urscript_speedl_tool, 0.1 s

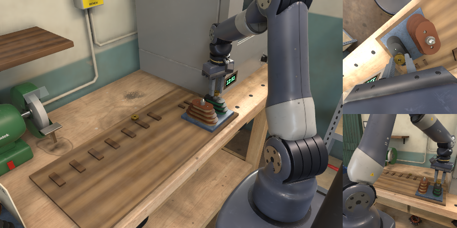R 168 548 925, 0 100 0, -85 0 -53, 29. Base. Camera 1536, 0 58 82, 100 0 0

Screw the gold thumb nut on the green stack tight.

speedl(in_tool([0.001, -0.004, 0.000, -0.01, -0.01, -1.07]), a=5)
rq_move(154)
set_base([0.000, 0.000, 0.00])
